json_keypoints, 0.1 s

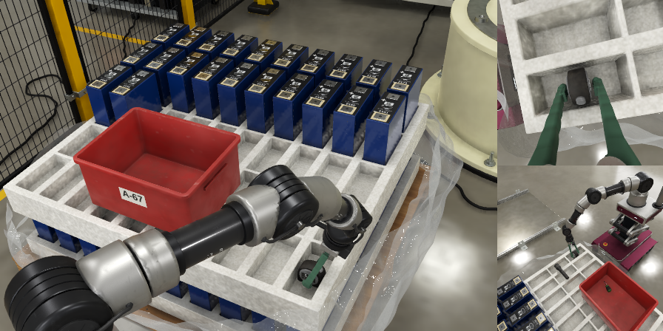R 647 -126 414, 0 34 -94, 100 -1 -1, 52. Camera -239 -504 1558, 66 41 -63, 48 -87 -6
{"arm": {"points": [647.3, -167.0, 526.6, 610.7, -125.6, 414.1, 682.8, -126.1, 413.6]}}

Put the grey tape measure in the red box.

{"arm": {"points": [648.0, -166.3, 524.7, 611.9, -125.0, 412.1, 684.0, -125.6, 411.8]}}
